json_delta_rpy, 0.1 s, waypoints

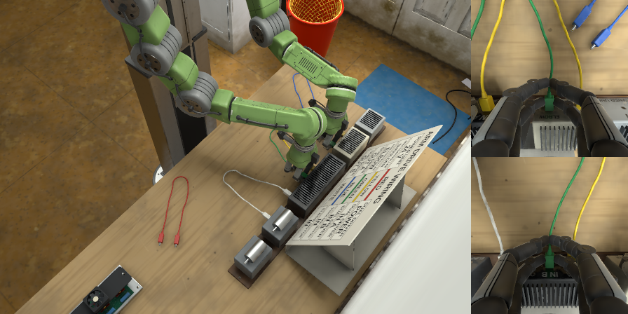R 464 -32 50, -1 0 -100, 0 100 0, 0, tips 18 -6 145, 18 5 145, -18 13 146, -18 -13 146. L 466 120 50, -1 0 -100, 4 100 0, 0, tips 18 5 145, 18 -6 146, -18 -13 146, -18 13 146. Base. Camera 786 -652 1240, -36 38 -85, 76 65 -3

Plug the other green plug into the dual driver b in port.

{"right": {"position": {"x": -1.6, "y": 0.0, "z": -0.6}, "grip": 0.20, "thumb": {"thumb_x": 0.0, "thumb_y": -14.7, "thumb_z": 1.5}, "index": {"index_x": 0.0, "index_y": 17.0, "index_z": 1.0}, "middle": {"middle_x": 0.0, "middle_y": 8.0, "middle_z": 1.0}, "ring": {"ring_x": 0.0, "ring_y": -8.0, "ring_z": 1.0}}, "left": {"position": {"x": -0.8, "y": 0.1, "z": -0.6}, "rotation": {"roll": 0.0, "pitch": 0.1, "yaw": 0.0}, "grip": 0.21, "thumb": {"thumb_x": 0.0, "thumb_y": 18.0, "thumb_z": 2.0}, "index": {"index_x": 0.0, "index_y": -16.0, "index_z": 1.0}, "middle": {"middle_x": 0.0, "middle_y": -8.0, "middle_z": 1.0}, "ring": {"ring_x": 0.0, "ring_y": 7.1, "ring_z": 0.8}}, "base": {"forward": -0.1, "left": 0.0, "turn_left": 0.0}}
